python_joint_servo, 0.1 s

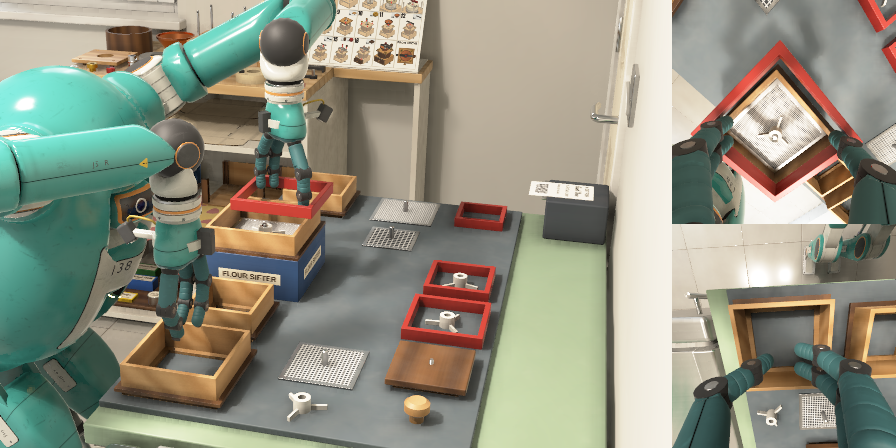R joints 129 106 -90 132 109 -88 -38, 369 -318 92, 0 0 -100, 0 100 0, 22, tips 0 -20 145, 12 19 147, -12 19 146. L joints 142 51 -84 108 -62 87 41, 404 19 157, 0 0 -100, 70 -71 0, 107, tips 0 59 147, 12 -64 149, -12 -65 147. Torso joints 381. Base. Camera 832 -1354 688, -23 90 -38, 97 25 1
right.servo_j([2.247, 1.858, -1.564, 2.303, 1.898, -1.532, -0.665])
right.gripper.move(0.022)
right.move_thumb(0.000, -0.020, 0.145)
right.move_index(0.012, 0.019, 0.147)
right.move_middle(-0.012, 0.019, 0.146)
left.servo_j([2.470, 0.891, -1.464, 1.893, -1.078, 1.511, 0.715])
left.gripper.move(0.107)
left.move_thumb(0.000, 0.059, 0.147)
left.move_index(0.012, -0.064, 0.149)
left.move_middle(-0.012, -0.065, 0.147)
torso.move(0.381)
base.move(0.000, 0.000, 0.000)

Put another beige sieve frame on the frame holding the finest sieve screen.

right.servo_j([2.248, 1.857, -1.564, 2.303, 1.898, -1.533, -0.664])
right.move_index(0.012, 0.020, 0.147)
left.servo_j([2.490, 0.858, -1.454, 1.933, -1.059, 1.485, 0.787])
left.gripper.move(0.126)
left.move_thumb(0.000, 0.077, 0.142)
left.move_index(0.012, -0.081, 0.142)
left.move_middle(-0.012, -0.077, 0.143)
